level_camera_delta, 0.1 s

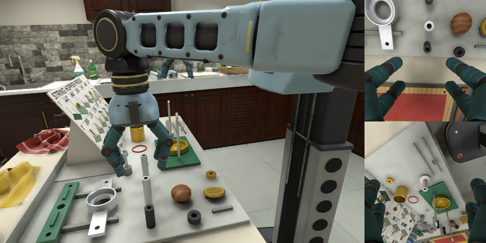R -30 125 973, -8 97 -25, 95 0 -30, 112, tips 18 -66 131, 19 66 131, -19 66 131, -19 -66 131. L -88 202 351, 0 100 0, 97 0 24, 55, tips 19 34 131, 19 -37 131, -19 -36 131, -19 37 131. Base. Camera 377, -1 34 94, 100 4 0

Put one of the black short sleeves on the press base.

R500500500t500500500i500500500m500500500r500500500 L501537496500502500493t500498500i500505500m500505500r500495500 B500500500
